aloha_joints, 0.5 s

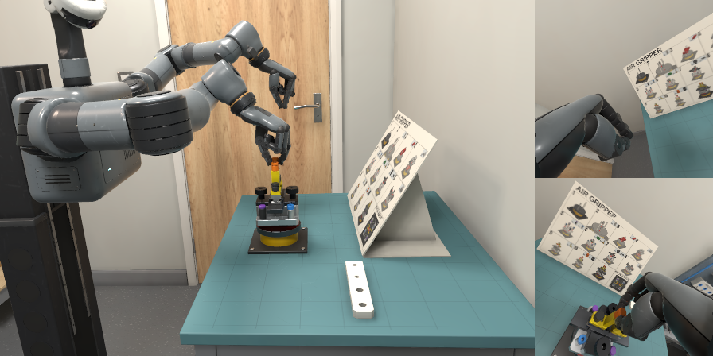R joints 84 48 -69 128 58 -100 104, 501 4 209, 1 0 -100, 98 -18 1, 0, tips 16 35 123, 25 59 124, 6 45 64, -14 43 57. L joints 89 104 -69 134 80 -80 73, 513 294 304, 1 0 -100, -94 -34 -1, 0, tips 13 -39 122, 24 -48 124, 6 -44 69, -13 -41 61. Torso joints 632. Base. Camera 584 -1019 467, -10 95 -28, 99 8 -6
[1.557, 1.817, -1.197, 2.341, 1.403, -1.388, 1.280, 0.00, 0.013, -0.039, 0.122, 0.024, -0.048, 0.124, 0.006, -0.044, 0.069, -0.013, -0.041, 0.061, 1.464, 0.838, -1.210, 2.225, 1.016, -1.746, 1.809, 0.00, 0.016, 0.035, 0.123, 0.025, 0.059, 0.124, 0.006, 0.045, 0.064, -0.014, 0.043, 0.057, 0.632, 0.000, 0.000, 0.000]

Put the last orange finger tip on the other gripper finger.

[1.558, 1.817, -1.197, 2.341, 1.402, -1.388, 1.280, 0.00, 0.014, -0.041, 0.122, 0.024, -0.050, 0.124, 0.006, -0.044, 0.070, -0.013, -0.041, 0.062, 1.462, 0.838, -1.211, 2.228, 1.015, -1.746, 1.810, 0.06, 0.016, 0.032, 0.123, 0.025, 0.063, 0.125, 0.006, 0.045, 0.064, -0.013, 0.043, 0.057, 0.632, 0.000, 0.000, 0.000]
